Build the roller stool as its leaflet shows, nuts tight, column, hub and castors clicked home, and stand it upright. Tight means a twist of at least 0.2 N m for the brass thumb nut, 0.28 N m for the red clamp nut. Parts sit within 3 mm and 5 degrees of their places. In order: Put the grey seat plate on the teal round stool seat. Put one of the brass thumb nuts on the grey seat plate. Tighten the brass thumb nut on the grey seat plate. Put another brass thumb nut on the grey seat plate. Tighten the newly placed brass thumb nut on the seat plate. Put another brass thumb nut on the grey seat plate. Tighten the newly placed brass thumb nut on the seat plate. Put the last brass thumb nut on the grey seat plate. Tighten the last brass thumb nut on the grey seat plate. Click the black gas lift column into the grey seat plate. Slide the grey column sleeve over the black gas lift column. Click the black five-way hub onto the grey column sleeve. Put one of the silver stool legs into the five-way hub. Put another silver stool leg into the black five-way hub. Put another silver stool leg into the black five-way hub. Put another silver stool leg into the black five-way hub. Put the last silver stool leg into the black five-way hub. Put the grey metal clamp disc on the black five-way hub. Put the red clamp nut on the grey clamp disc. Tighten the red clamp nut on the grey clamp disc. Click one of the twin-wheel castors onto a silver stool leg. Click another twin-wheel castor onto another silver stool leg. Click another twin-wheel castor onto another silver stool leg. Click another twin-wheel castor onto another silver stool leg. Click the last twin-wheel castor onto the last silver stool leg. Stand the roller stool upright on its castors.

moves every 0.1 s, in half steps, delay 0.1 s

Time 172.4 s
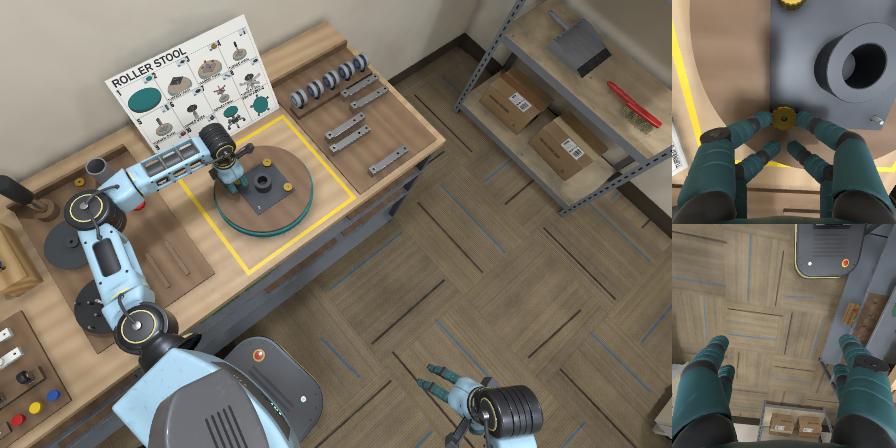C569 R577704234500600500425500567112t519434631i519566631m481566631r481434631e577683166 L447754376500600500567500426022t519519631i519481631m481490629r481510630e389697325

Lt500491497r500490496
Lt500491497i500516495m500508497
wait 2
Lt500485495i500524490m500515492r500485492
Lt500479491i500532483m500523485r500477485
L499500498500508500500t500479490i500533482m500524485r500476484
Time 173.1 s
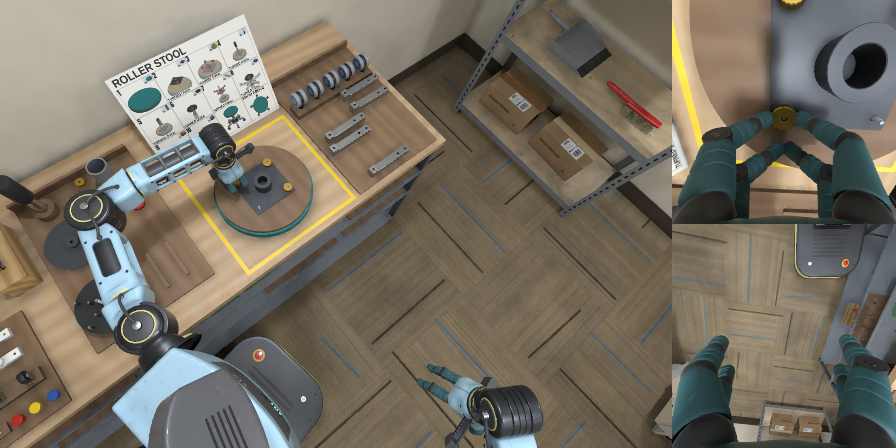C569 R577704234500600500425500567112t519434631i519566631m481566631r481434631e577683166 L447754376500600500567500426020t519518631i519482631m481494628r481506628e389697325

L498500501500524500500t500479490i500534482m500524485r500476484
L497498503500540500500
L495498504499548498500
L496500506499550498500e501494502
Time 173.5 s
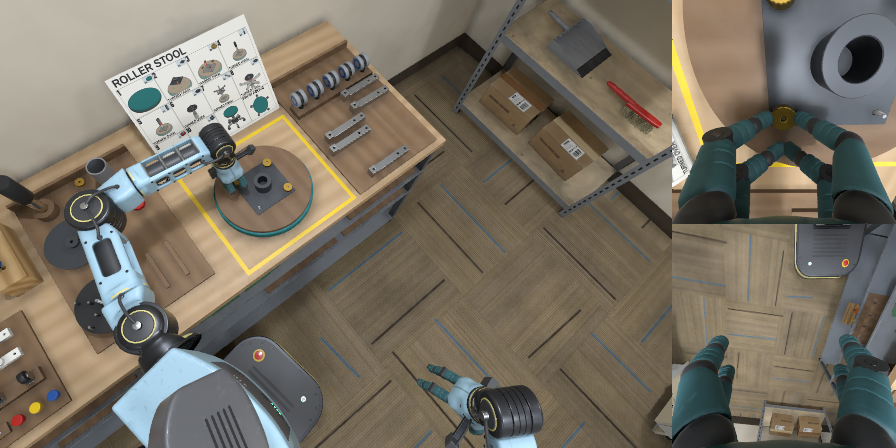C569 R577704234500600500425500567112t519434631i519566631m481566631r481434631e577683166 L447754376499600500555500417019t519517630i519482631m481495628r481505628e390697325

L496498506500550500500
L498498505502550499500
L498498505502550499500
L498498507500552500500
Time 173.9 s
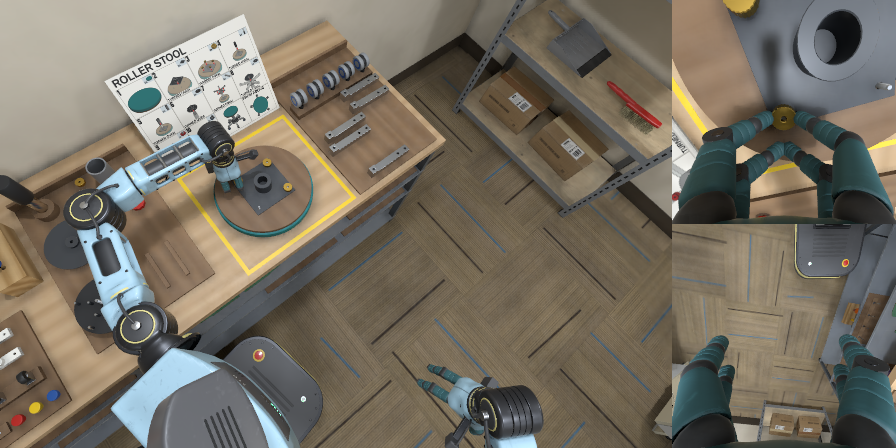C569 R577704234500600500425500567112t519434631i519566631m481566631r481434631e577683166 L446754377500600500529500404019t519517630i519482631m481495628r481505628e390697325

L498498507500552500500
L500498506500552500500
L500498506500550500500
L500498504500544500500
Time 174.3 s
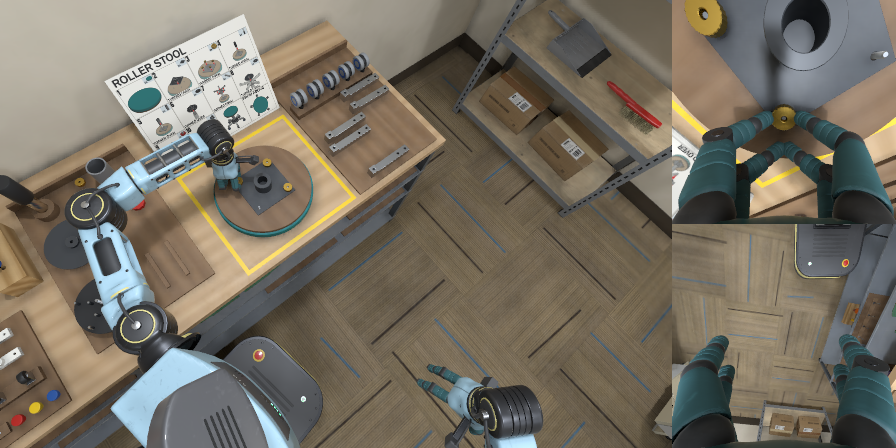C569 R577704234500600500425500567112t519434631i519566631m481566631r481434631e577683166 L446754379500600500500500400019t520517630i519482631m481495628r481505628e390697326

L501498502500534500500
L501498502500526500500
L503498501500522500500
L499498496500494500500
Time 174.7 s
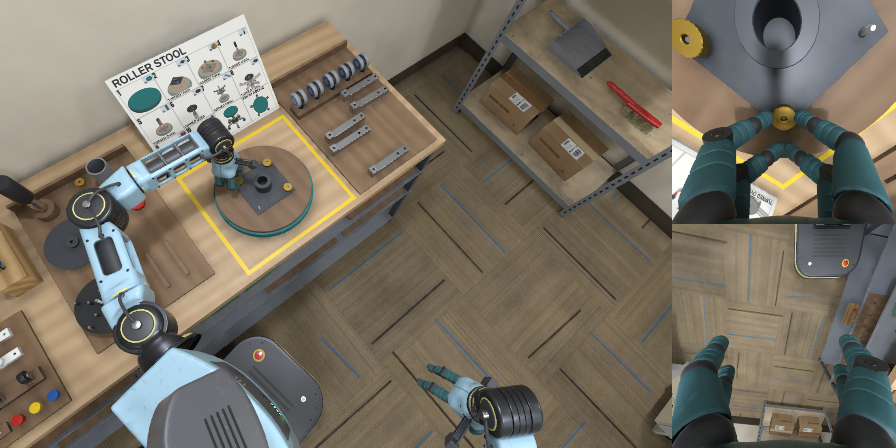C569 R577704234500600500425500567112t519434631i519566631m481566631r481434631e577683166 L446754380500600500481500402019t520517630i519482631m481495628r481505628e391697326

hold
Lt498479491i501534481
hold
hold
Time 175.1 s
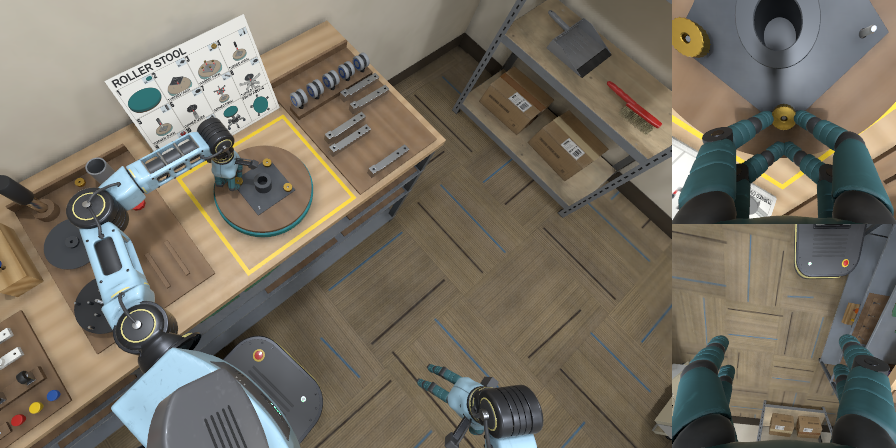C569 R577704234500600500425500567112t519434631i519566631m481566631r481434631e577683166 L446754379500600500485500401019t519517630i519482631m481495628r481505628e391697326

L499498498t500488496i501520492m500514493r500486493
Lt500499500i500502500m500501500r500499500
Lt500502500i500498500m500498500r500502500
Lt500504500i500496500m500496500r500504500
Lt500507500i500493500m500488501r500512501
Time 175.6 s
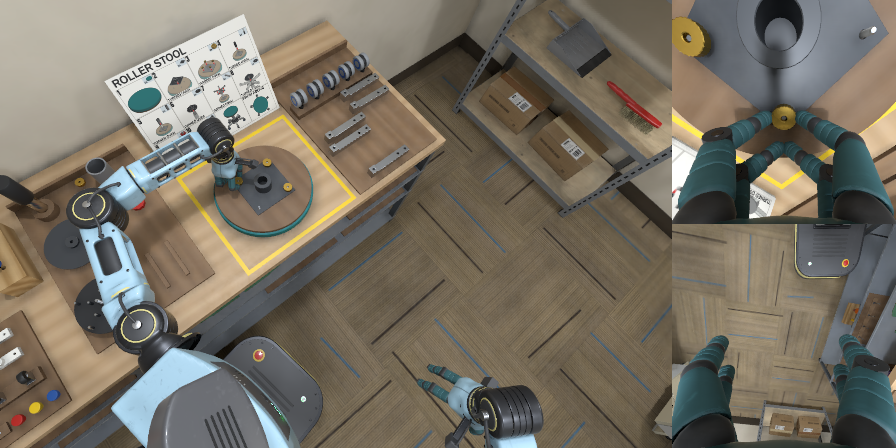C569 R577704234500600500425500567112t519434631i519566631m481566631r481434631e577683166 L446754379500600500485500401024t519520631i519480632m481493629r481507629e391697326

Lt500508500i500493499m500486501r500514501
Lt499503501i500497500m500487502r500513502
Lt499499500m500491501r500509501
Li500501500m500495501
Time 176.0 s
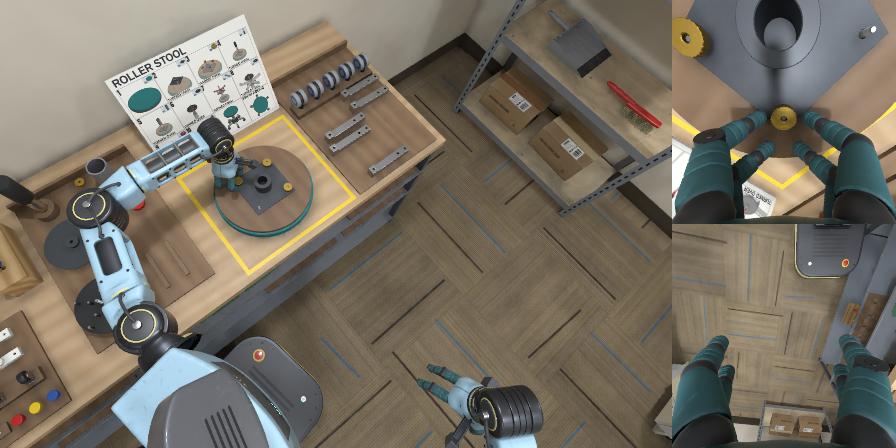C569 R577704234500600500425500567112t519434631i519566631m481566631r481434631e577683166 L446754379500600500485500401037t519527631i519474631m481481630r481519630e391697326

Lt500499500i500501500
hold
Lm500499500
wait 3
Re501500502 Le503512501
Le504520500
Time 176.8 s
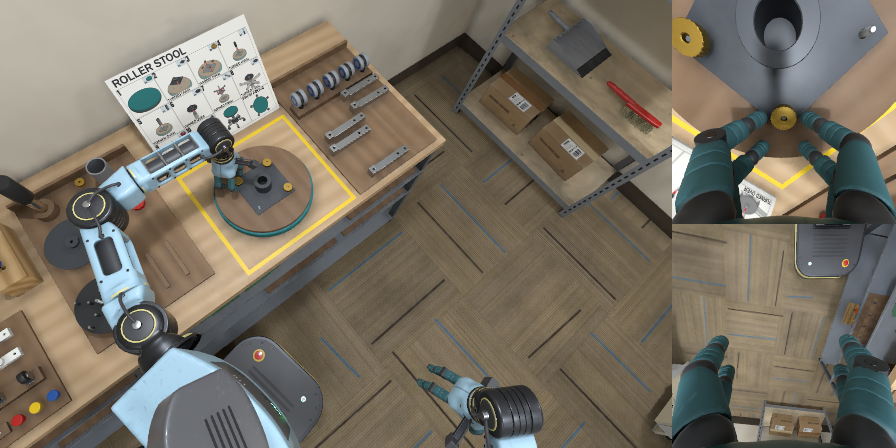C569 R577704234500600500425500567112t519434631i519566631m481566631r481434631e577683166 L446754379500600500485500401034t519525631i519475631m481476631r481524631e391697326

Le504526500
Le504526500
Le504530499
Le506534500
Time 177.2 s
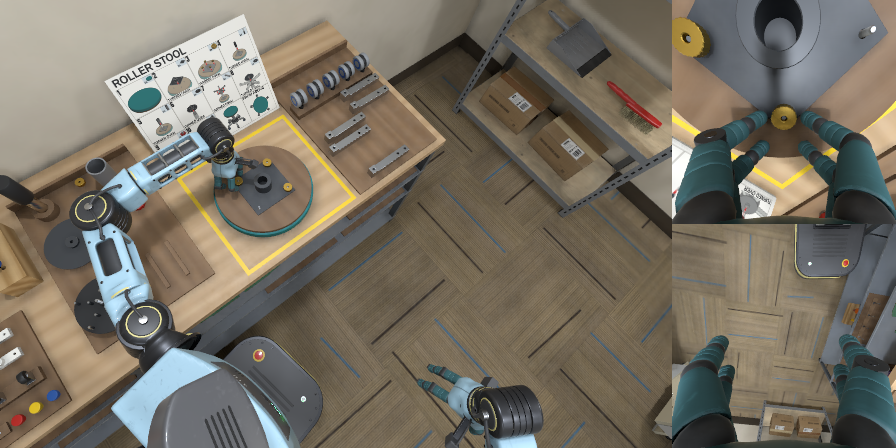C569 R577704234500600500425500567112t519434631i519566631m481566631r481434631e577683166 L446754379500600500485500401034t519525631i519475631m481476631r481524631e391700326

Le508540499
L497492499t500502500i500499500m500498500r500502500
L493472498500496500500
L478446498500486500500t500501500
